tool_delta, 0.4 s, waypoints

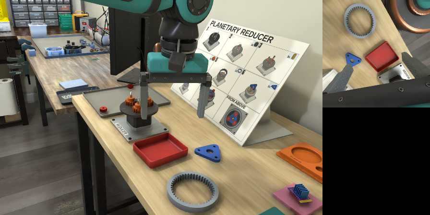R 38 254 508, -1 100 1, -99 -1 -15, 110. Camera 394, 2 43 90, 100 -5 0

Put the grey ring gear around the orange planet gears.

R593468554501501498500
